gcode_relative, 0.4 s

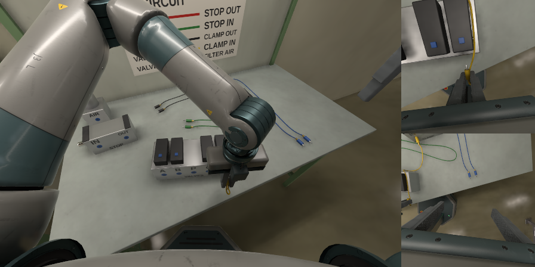R 404 -421 1125, 0 0 -100, 0 -100 0, 128. L 303 -77 875, -1 0 -100, 10 -99 0, 13. Base. Camera 131 -1 1319, 63 1 -77, 2 -100 0

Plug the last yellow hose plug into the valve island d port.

T2 G91 G1 X7.9 Y0.7 Z-19.3 A0.0 B0.0 C0.0 S0.5
